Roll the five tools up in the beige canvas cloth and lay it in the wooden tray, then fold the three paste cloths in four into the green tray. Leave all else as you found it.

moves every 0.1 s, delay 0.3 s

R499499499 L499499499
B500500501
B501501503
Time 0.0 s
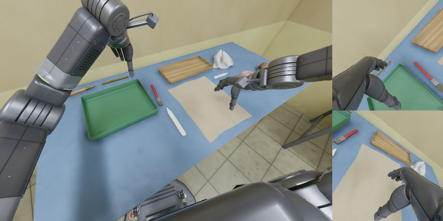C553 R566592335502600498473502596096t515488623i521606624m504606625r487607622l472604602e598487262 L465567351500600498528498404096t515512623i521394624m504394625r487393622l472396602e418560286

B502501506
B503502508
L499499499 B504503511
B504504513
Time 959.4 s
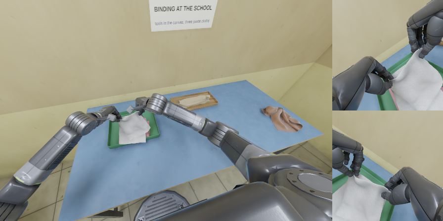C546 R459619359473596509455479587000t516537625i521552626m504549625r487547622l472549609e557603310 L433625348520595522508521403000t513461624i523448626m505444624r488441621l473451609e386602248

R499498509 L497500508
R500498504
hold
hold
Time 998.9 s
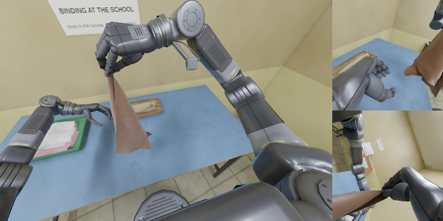C546 R461535315428568511444452433000t514544625i522552626m504549626r487547622l472549609e567563325 L420614335565562456440507420040t515481624i521426625m504426625r488425622l472423609e387589263

hold
hold
hold
hold
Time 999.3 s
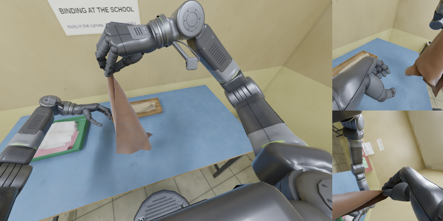C546 R461535315428568511444452433000t514544625i522552626m504549626r487547622l472549609e567563325 L420614335565562456440507420040t515481624i521426625m504426625r488425622l472423609e387589263

hold
hold
hold
hold
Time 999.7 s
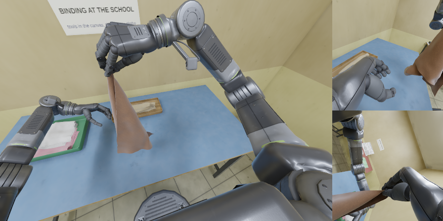C546 R461535315428568511444452433000t514544625i522552626m504549626r487547622l472549609e567563325 L420614335565562456440507420040t515481624i521426625m504426625r488425622l472423609e387589263

hold
hold
hold
L500499494499497499500t500498500m500501500r500502500l500501500
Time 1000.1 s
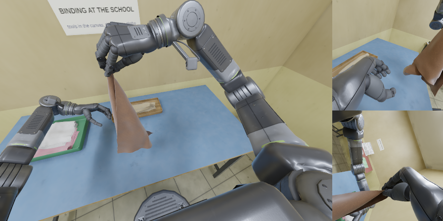C546 R461535315428568511444452433000t514544625i522552626m504549626r487547622l472549609e567563325 L420614335565562456440507420040t515481624i521426625m504426625r488425622l472423609e387589263

L500499488498494498500t500495500i500504500m500505500r500505500l500505500
L499500481497491496500
L499500477497489496500i500504500e482511462
L499500475497488495500t500497499i500501500e481509457
Re502497500 L500500474497487495500t500492498i500503499m500502499
L501500474497487495500t500499500i500499500m500501500
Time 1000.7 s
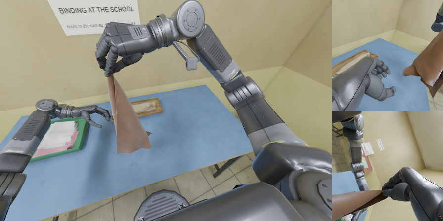C546 R461535315428568511444452433000t514544625i522552626m504549626r487547622l472549609e567563325 L420614330571558460447506415031t515476624i521429625m504430625r488429622l472428609e382593252

L501499474496488495500t500496500i500502500m500502500
L501499475496488495500t500505501i500500501m500499500
L501500476496487495500m500499500
L502501476497487495500
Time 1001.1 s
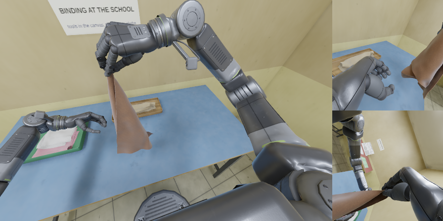C546 R461535315428568511444452433000t514544625i522552626m504549626r487547622l472549609e568562325 L421614322579553470461505408025t515471623i521431624m504432625r488430622l472428609e377595239

L505502476497488495500
L509502478498488495500
L514502479498487495500
L516502480499487495500
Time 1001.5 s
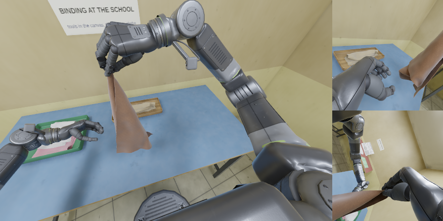C546 R461535315428568511444452433000t514544625i522552626m504549626r487547622l472549609e568562325 L421614313587546482478503402029t515475624i521431625m504431625r488430622l472428609e372594222

L518503480499487495500
L518503480499488495500
L518502480499488495500e499486473
L515502482499489496500
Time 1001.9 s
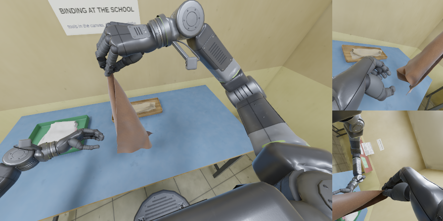C546 R461535315428568511444452433000t514544625i522552626m504549626r487547622l472549609e568562326 L426615306592540496496501400030t515476624i521431625m504431625r488430622l472428609e371590207

L513502486499490496500
L510502489499493497500
L508500493500495498500
L505499496
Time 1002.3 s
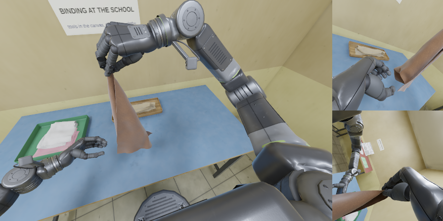C546 R461535315428568511444452433000t514544625i522552626m504549626r487547622l472549609e568562326 L432615299593534511512499401030t515476624i521431625m504431625r488430622l472428609e370585197

hold
L501499500
hold
hold
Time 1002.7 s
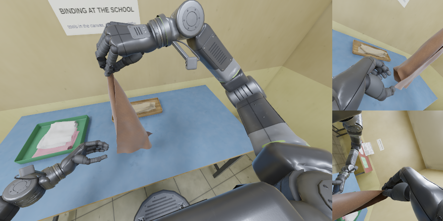C546 R461535315428568511444452433000t514543625i522552626m504549626r487547622l472549609e568562326 L435616296593531519520498402030t515476624i521431625m504431625r488430622l472428609e371584192

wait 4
L502500500
hold
hold
hold
L503500501
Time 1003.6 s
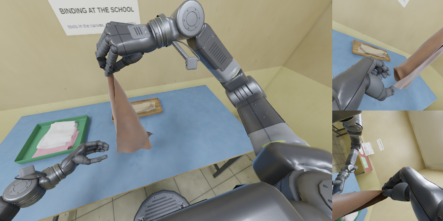C546 R461535315428568511444452433000t514543625i522552626m504549626r487547622l472549609e568562326 L435616296593531518520498402030t515476624i521431625m504431625r488430622l472428609e371585192

L506501502
L511502502
L514503502
L515503502
L515504503
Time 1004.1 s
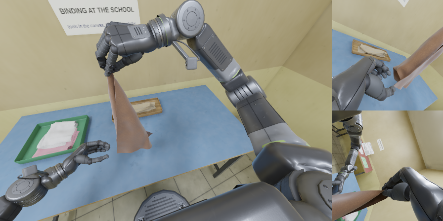C546 R461535315428568511444452433000t514544625i522552626m504549626r487547622l472549609e568562326 L437617297593531519520498402030t515476624i521431625m504431625r488430622l472428609e371586193

L515504503
L515504503
L513504503
L511503502
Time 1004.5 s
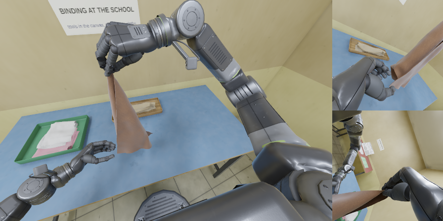C546 R461535315428568511444452433000t514544625i522552626m504549626r487547622l472549609e568562326 L443619298593531518520498402030t515476624i521431625m504431625r488430622l472428609e371588197

L508502501
L506501501
hold
hold
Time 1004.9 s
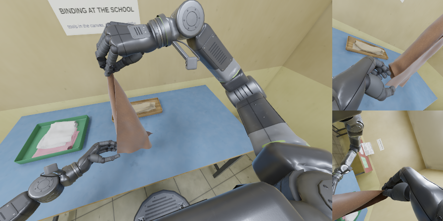C546 R461535315428568511444452433000t514544625i522552626m504549626r487547622l472549609e568562326 L447620299593531518520498402030t515476624i521431625m504431625r488430622l472428609e371589200

hold
Lt500498500i500503500m500502500r500504500l500503500
Lt500496500i500505500m500505500r500506500l500505500
Li500505500l500505500
Lt500496500i500505500m500505500r500506500l500505500
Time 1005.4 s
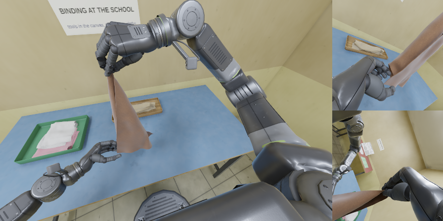C546 R461535315428568511444452433000t514544625i522552626m504549626r487547622l472549609e568562326 L448621299593531519520498402029t515476624i521432625m504431625r488431622l472429609e371589200

Lt500497500i500505500m500505500r500506500l501505500
Lt500497500i500505500m500505500r500506500l501505500
Lt500497500i500506500m500505500r500506500l500505500
Lt499496500i500506500m500505500r500506500l500505500
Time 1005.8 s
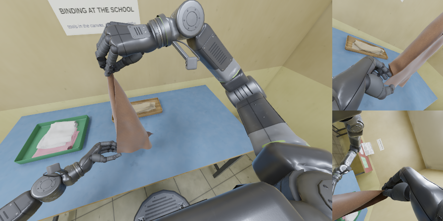C546 R461535315428568511444452433000t514544625i522552626m504549626r487547622l472549609e568562326 L448621299593531519520498402018t515471624i521438626m504437625r488438622l472435609e371589200

Lt499496500i500506500m500505500r500506500l500505500
Lt500496500i500506500m500505500r500505499l500505500
Lt500496500m500505500l500505500
Lt500496500m500504500l500504500
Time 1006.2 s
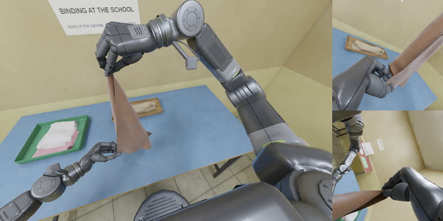C546 R461535315428568511444452433000t514544625i522552626m504549626r487547622l472549609e568562326 L448621299593531519520498402009t515468624i521444626m504443625r488445622l472441609e371589200

Lt500496500i500504499m500505500r500504500l500505500
Lt500495500i500505499m500505500r500504500l500505500
Lt500495500r500504500
Lt500494500m500503500
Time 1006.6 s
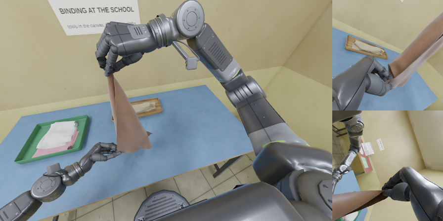C546 R461535315428568511444452433000t514544625i522552626m504549626r487547622l472549609e568562326 L448621299593531519520498402000t515463624i521449626m504448625r487449621l472446609e371589200

Lt501495498i499503499m500502499
Lt501489496i499507498m500504498
Lt502483494i499510496m500505497
Lt502481494i499511496m500505498
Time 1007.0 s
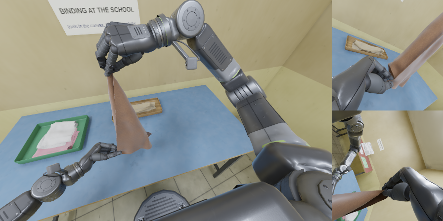C546 R461535315428568511444452433000t514544625i522552626m504549626r487547622l472549609e568562326 L448621299593531519520498402000t514462626i522449626m504452626r487453621l472451609e371589200

hold
hold
hold
hold
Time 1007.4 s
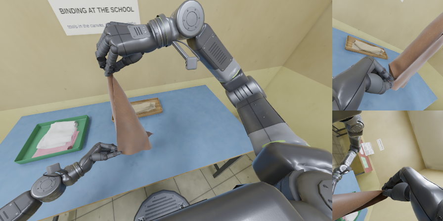C546 R461535315428568511444452433000t514544625i522552626m504549626r487547622l472549609e568562326 L448621299593531519520498402000t515462625i522451625m503453626r487453621l472451609e371589200

hold
hold
hold
hold
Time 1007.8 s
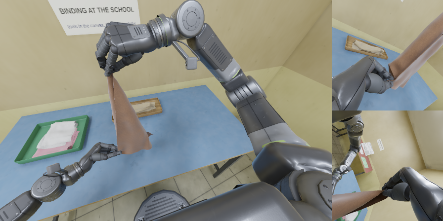C546 R461535315428568511444452433000t514544625i522552626m504549626r487547622l472549609e568562326 L448621299593531519520498402000t515461625i522450626m503453626r487453621l472451609e371589200

hold
hold
hold
hold
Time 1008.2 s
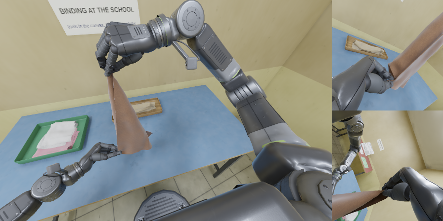C546 R461535315428568511444452433000t514544625i522552626m504549626r487547622l472549609e568562326 L448621299593531519520498402000t515461625i522450626m503453626r487453621l472451609e371589200

hold
hold
hold
hold
hold
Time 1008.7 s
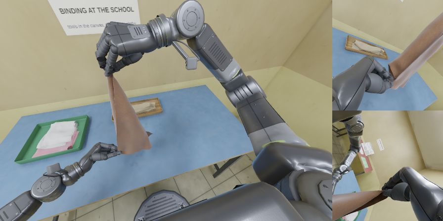C546 R461535315428568511444452433000t514544625i522552626m504549626r487547622l472549609e568562326 L448621299593531519520498402000t515461625i522450626m503453626r487453621l472451609e371589200

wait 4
R503500500500502499500 L500498501500501501500
R505501502499505498500 L499496503
R509501504499508497500 L499495505499502503500
R512501505499511496500 L498496507499503504500
R514500507500513495500 L496495508499505505500
R514501507499514495500t502519493 L495496508499505505500
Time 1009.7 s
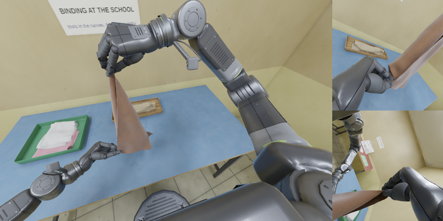C546 R462536316430570514440452436000t514544625i522552626m504549626r487547622l472549609e569562325 L447620300593532518519498402000t515461625i522450626m503453626r487453621l472451609e371588201

R514501508499515495500 L495495509499505506500
R514501508500515495500 L494495509498505506500e494487515
R515502507500515494500 L494494508498505506500e495488514
R515502507500515494500 L494494508499505505500e496491511
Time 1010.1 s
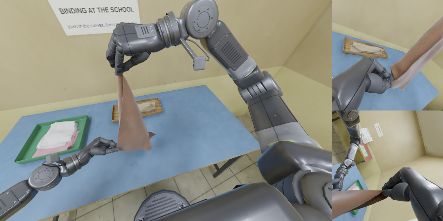C546 R467537320439575526425456450000t514544625i522552626m504549626r487547622l472549609e578556323 L445619303591539511512498401000t515461625i522450626m503453626r487453621l472451609e367583208

R514504507499515494500 L495494508499505505500e498496511
R513503507499515495500 L495492508499505505500
R513504507499515495500 L495492508499505506500
R514504508499515495500 L495492508499505506500
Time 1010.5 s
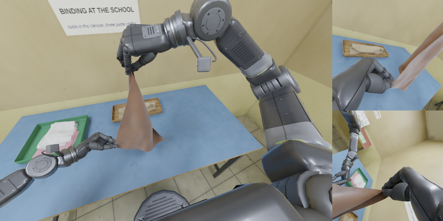C546 R473538324452579537413463467000t514544625i522552626m504549626r487547622l472549609e584550321 L442617306589546503505497400000t515461625i522450626m503453626r487453621l472451609e365579213

R513506508498515494500 L495491508499504506500
R513505508498515495500 L494491507499504506500
R513506507498515495500 L495491507499504507500
R513506507497515495500 L495491507500503507500
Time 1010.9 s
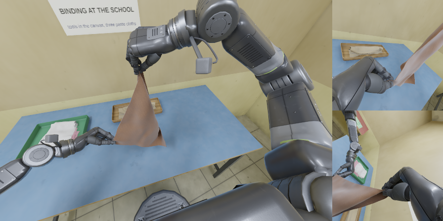C546 R477540327464583543407468484000t514544625i522552626m504549626r487547622l472549609e586547319 L440615309585552497500495400000t515461625i522450626m503453626r487453621l472451609e365578216

R513506507496515496500 L495491506500502507500
R513506508496515496500 L495490506500502507500
R514507508495515496500 L495489506501502507500
R514508508495514497500e503493497 L495488506501501508500
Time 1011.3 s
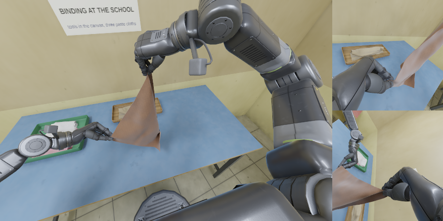C546 R483544331481587545403475507000t514544625i522552626m504549626r487547622l472549609e588543318 L437612312579560493496494400000t515461625i522450626m503453626r487453621l472451609e365577220

R514508509494515498500 L495488505501500508500
R515510509494515498500 L495487504501500509500
R515511509493515498500 L495486504502500509500
R515513508493514499500 L495485504502499509500
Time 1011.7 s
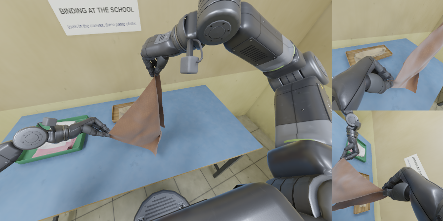C546 R489548335493591542406480528000t515544625i522552626m504549626r487547622l472549609e589540317 L434608314573568492495495400000t515461625i522450626m503453626r487453621l472451609e364574223

R515514508492514500500 L496485505502499509500
R514514509493514500500 L496485504501498510500
R514514509493515500500 L496485504501497510500
R513515509492515501500 L496484504501496510500
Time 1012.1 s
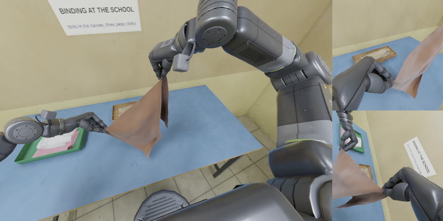C546 R495553339502595533414485548000t515544625i522552626m504549626r487547622l472549609e590541317 L432603316564577495496496400000t515461625i522450626m503453626r487453621l472451609e364572225

R513515508492514502500 L496484504501496510500
R512515508493514503500 L497483504501496510500
R511515507493514504500 L498484504500496510500e500492511
R510515506493514504500 L500484504500495510500e501491514
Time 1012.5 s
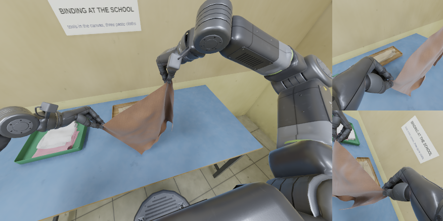C546 R501559342506597521425490565000t515544625i522552626m504549626r487547622l472549609e592543316 L429598318553585498501497400000t515461625i522450626m503453626r487453621l472451609e364569228

R509514506493513504500 L500484505499494510500
R509514507493513505500 L500484505499494510500
R508515507493514506500 L500483505498494510500
R508516507494514506500 L501483504498494511500
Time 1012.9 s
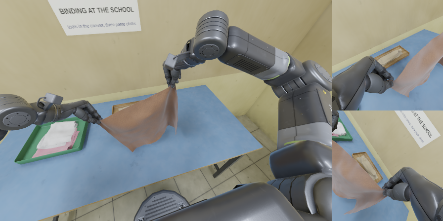C546 R504566345504599511439494579000t515544625i522552626m504549626r487547622l472549609e594546315 L428593321541591502508498400000t515461625i522450626m503453626r487453621l472451609e364566233

R507517505494513506500 L501483504498493511500
R506517505495513506500 L501484504498493511500
R505515504495512506500e505505497 L501485504498493510500
R505513504495511505500 L501486504499494509500
